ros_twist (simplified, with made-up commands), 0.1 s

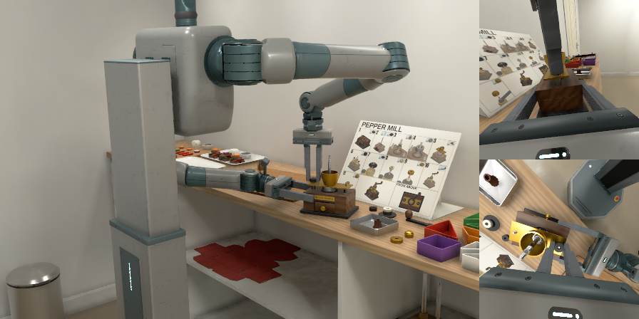R 487 -70 117, 0 0 -100, -56 83 0, 23. L 492 -79 58, 40 -91 -9, -92 -40 0, 100. Base. Camera -842 -1400 607, 59 78 -22, 79 -61 -3

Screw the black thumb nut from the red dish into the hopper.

right_twist: {linear: {x: 0.000, y: 0.000, z: 0.000}, angular: {x: -0.01, y: 0.04, z: -1.65}}
right_gripper: {position: 0.010}
left_twist: {linear: {x: 0.000, y: 0.000, z: 0.000}, angular: {x: 0.00, y: 0.00, z: 0.00}}
left_gripper: {position: 0.090}
cmd_vel: {linear: {x: 0.000, y: 0.000}, angular: {z: 0.00}}
